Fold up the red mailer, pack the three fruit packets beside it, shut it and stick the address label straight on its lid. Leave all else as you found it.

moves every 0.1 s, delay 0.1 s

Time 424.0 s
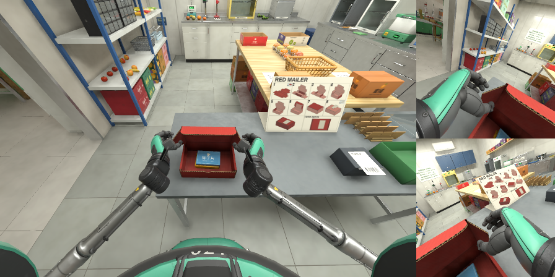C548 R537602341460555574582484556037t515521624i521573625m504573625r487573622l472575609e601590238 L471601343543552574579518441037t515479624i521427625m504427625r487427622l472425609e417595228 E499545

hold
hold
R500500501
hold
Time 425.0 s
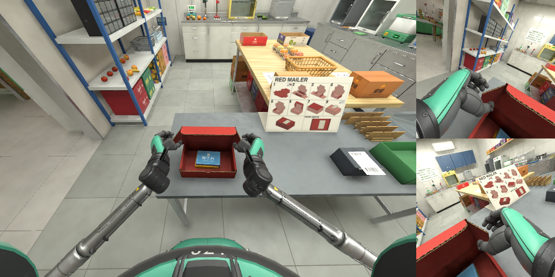C548 R537602341460554574582484556035t515522624i521572625m504572625r487572622l472574609e601590238 L471601343543552574579518441035t515478624i521428625m504428625r487428622l472426609e417595228 E499545

Rt500504500i500495500m500495500r500495500l500495500 Lt500496500i500505500m500505500r500505500l501505500
Rt500504500m500495500r500495500l500495500 Lt500496500m500505500r500505500l500505500
Rt500504500i500495500m500494500r500495500l500495500 Lt500496500i500505500m500505500r500505500l500505500
Rt500504500i500495500m500494500r500495500l500495500 Lt500496500i500505500m500505500r500505500l500505500
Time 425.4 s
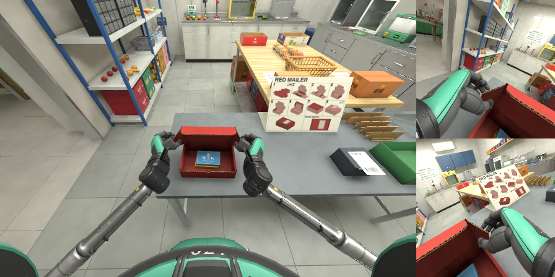C548 R537602341460554574582484556022t515528624i521565625m504564626r487564622l472566609e601590238 L471601343543552574579518441022t515472624i521435625m504436625r487436622l472434609e417595228 E499545

Rt500504500i500495500m500494500r500495500l500495500 Lt500496500i500505500m500505500r500505500l500505500
Rt500504500i500495500m500494500r500495500l500495500 Lt499496500i500505500m500505500r500505500l500505500
Rt500504500i500495500m500494500r500495500l500495500 Lt499496500i500505500m500505500r500505500l500505500
Rt500504500i500495500m500494500r500495500l500495500 Lt500496500i500505500m500505500r500505500l500505500
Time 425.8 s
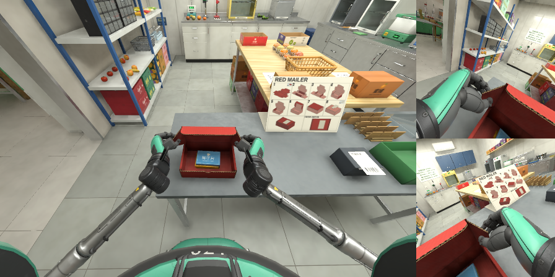C548 R537602341460554574582484556012t515532624i521560625m504558626r487559622l472561609e601590238 L471601343543552574579518441012t515468624i521440625m504441625r487441622l472439609e417595228 E499545

Rt499504500i500495500m500499499r500495500l500495500 Lt500495500i500505500m500505500r500505500l500505500
Rt499504500i500495500r500495500l500495500 Lt500495500i500505500m500500499r500505500l500505500
Rt500505500i500499500 Lt500495500i500505500
Rt500505500 Lt500495500i500501500m500498500
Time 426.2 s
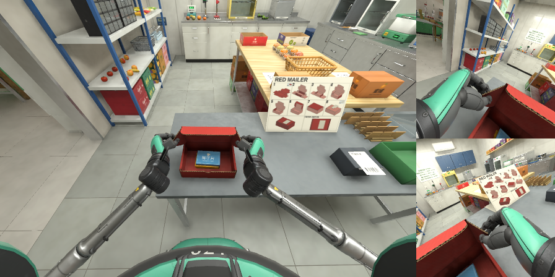C548 R537602341460554574582484556004t515537624i522556626m503555625r487553622l472554609e601589238 L471601343543552574579518441002t515463624i521446626m504446626r487447622l472445609e417595228 E499545

Rt500505500 Lt500496498i499504498m500502500r501503500l500504500
Rt500504499i499494498m501499500r500498500l500498500 Lt501489495i499508496m500504499
Rt501510496i499489497m501497499 Lt502483493i499512495m500506498
Rt502517493i499485495m501495498 Lt502484494i499510496
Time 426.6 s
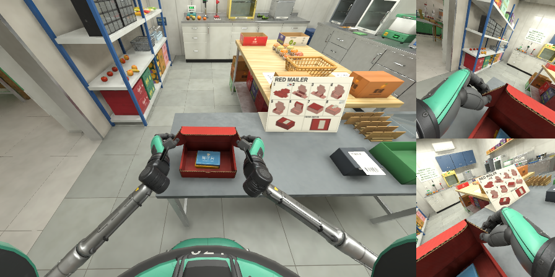C548 R537602341460554574582484556001t515540625i522556626m504555625r487550622l472552609e601589238 L471601343543552574579518441000t515461624i521447626m504446625r488450622l472449609e417595228 E499545

Rt502518492m500495498 Lt501488496i499508497m500502499
Rt502518492i498485494m500494498r500498500l500499500 Lr500502499
Rm500495498 Li500509497
Rl500499500
R498499501498502501500 L502498501499498499500
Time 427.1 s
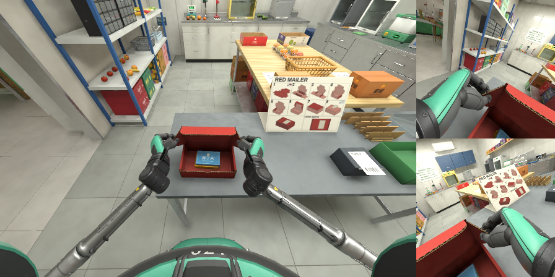C548 R537602341460554574582484555000t515541624i521554626m504553625r487548622l472550609e601590238 L471601343543553574579518441000t515461624i521447626m504447625r487451622l472450609e417595228 E499545

R496497504496505502500 L506497502496495498500
R495495506495508502500r501498499 L509495503495492498500t501487495m500503499r500501500
R494494507495509502500 L510494504495491498500t501485494i498511495
R491495506495508502500 L512495504495492498500t501483493i498512494
